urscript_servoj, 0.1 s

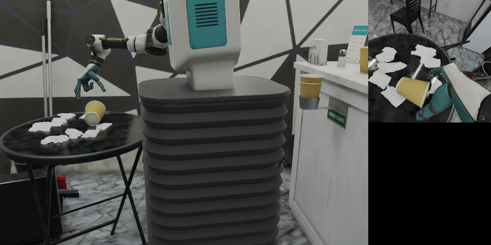R joints 17 67 65 89 -78 -11, 388 -600 820, -26 40 -88, 95 -5 -31, 96, tips 15 -13 123, 24 106 124, 6 107 125, -10 40 67, -22 38 62. Torso joints 283. Base. Camera 175 904 1119, -13 -95 -29, -99 14 -1
servoj([0.2922, 1.1745, 1.1366, 1.5515, -1.3673, -0.1963])
rq_move(0)
set_thumb([0.015, -0.013, 0.123])
set_index([0.024, 0.106, 0.124])
set_middle([0.006, 0.107, 0.125])
set_ring([-0.010, 0.040, 0.067])
set_little([-0.022, 0.038, 0.062])
set_torso([0.283])
set_base([0.000, 0.000, 0.0000])

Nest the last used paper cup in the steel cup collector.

servoj([0.2927, 1.1732, 1.1352, 1.5506, -1.3671, -0.1975])
set_middle([0.006, 0.106, 0.125])
set_little([-0.021, 0.038, 0.060])
set_base([0.000, 0.000, 0.0004])
